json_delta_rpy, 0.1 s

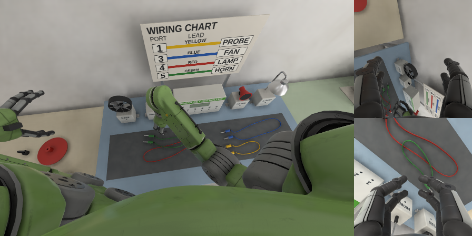R 375 8 135, 0 -1 -100, -68 73 0, 22, tips 18 -19 147, 18 19 146, -18 19 146, -18 -19 146. L 396 440 348, 70 -11 -71, 69 -14 71, 126, tips 18 74 147, 18 -74 147, -18 -74 147, -18 74 147. Base. Head -9 63. Camera 94 -8 772, 45 -7 -89, -15 -99 0

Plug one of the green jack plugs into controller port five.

{"right": {"position": {"x": 0.6, "y": 8.2, "z": -5.7}, "rotation": {"roll": 0.0, "pitch": -0.1, "yaw": 3.5}}}
